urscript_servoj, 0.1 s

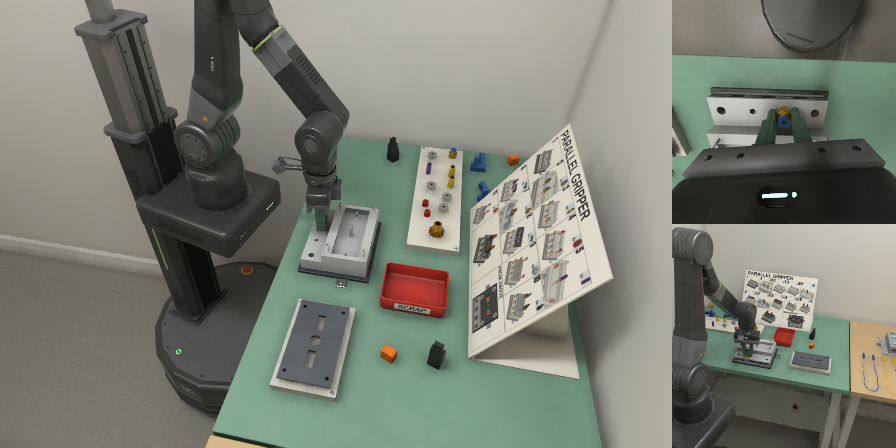R joints -4 23 116 0 41 -18, 389 -44 49, 0 0 -100, -36 93 0, 20. Torso joints 430. Base. Camera 773 -734 774, -33 65 -68, 89 45 -1
servoj([-0.0647, 0.4022, 2.0161, 0.0000, 0.7181, -0.3062])
rq_move(208)
set_torso([0.430])
set_base([0.000, 0.000, 0.0000])

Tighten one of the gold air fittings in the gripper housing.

servoj([-0.0591, 0.4022, 2.0165, 0.0109, 0.7199, 0.1603])
rq_move(254)
set_base([0.000, 0.000, 0.0002])
